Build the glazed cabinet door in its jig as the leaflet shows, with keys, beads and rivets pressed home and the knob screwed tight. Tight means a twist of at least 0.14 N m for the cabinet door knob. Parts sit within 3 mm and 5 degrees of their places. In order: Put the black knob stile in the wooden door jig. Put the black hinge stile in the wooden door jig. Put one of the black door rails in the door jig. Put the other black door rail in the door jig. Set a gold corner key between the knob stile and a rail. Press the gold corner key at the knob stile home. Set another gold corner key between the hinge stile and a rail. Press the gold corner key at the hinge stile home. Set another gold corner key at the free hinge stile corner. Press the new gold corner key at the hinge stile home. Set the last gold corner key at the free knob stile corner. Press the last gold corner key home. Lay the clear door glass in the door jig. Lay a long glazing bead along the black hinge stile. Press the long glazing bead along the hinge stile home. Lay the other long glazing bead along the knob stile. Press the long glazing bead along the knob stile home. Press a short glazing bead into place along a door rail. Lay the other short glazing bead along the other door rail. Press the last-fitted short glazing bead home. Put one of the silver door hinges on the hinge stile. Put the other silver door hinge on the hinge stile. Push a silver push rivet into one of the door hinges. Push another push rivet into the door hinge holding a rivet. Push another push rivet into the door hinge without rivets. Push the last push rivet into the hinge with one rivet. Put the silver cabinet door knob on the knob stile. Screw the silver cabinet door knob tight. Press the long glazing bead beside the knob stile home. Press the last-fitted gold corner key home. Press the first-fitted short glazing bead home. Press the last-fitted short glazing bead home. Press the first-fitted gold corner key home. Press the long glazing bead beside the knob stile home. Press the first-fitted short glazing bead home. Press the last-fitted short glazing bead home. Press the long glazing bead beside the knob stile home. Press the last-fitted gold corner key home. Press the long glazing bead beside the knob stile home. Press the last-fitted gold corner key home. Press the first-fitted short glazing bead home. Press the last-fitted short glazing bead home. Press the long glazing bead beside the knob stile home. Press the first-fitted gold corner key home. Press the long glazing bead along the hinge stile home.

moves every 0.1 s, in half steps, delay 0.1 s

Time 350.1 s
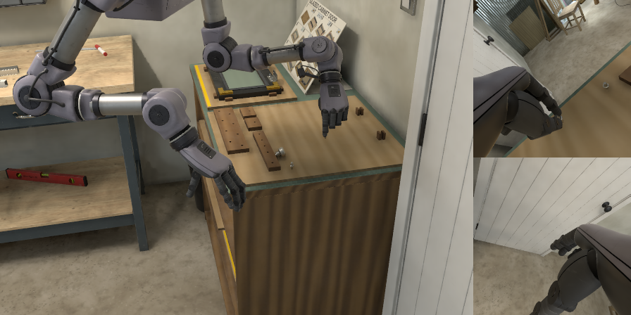C530 R480666498496600491596502471096t515488623i526605624m505606625r484606622l460602603e383616536 L558682604500600497495503600000t515461625i521445626m505457568r488459560l473461555e482635647

L518494570496460499500
L514494572494460498500
L514494572494460498500
L515492570494460498500
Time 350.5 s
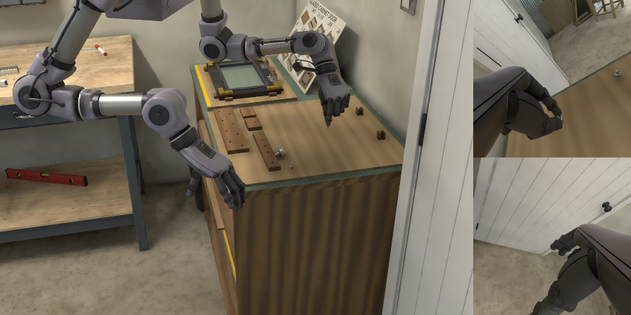C530 R480666498496600491596502471096t515488623i526605624m505606625r484606622l460602603e383616536 L562681618501600493467507594000t515461625i521445626m505457568r488459560l473461555e478633666

L515494570494460498500
L514494572497460498500
L512494573497460498500
L511494570495462497500
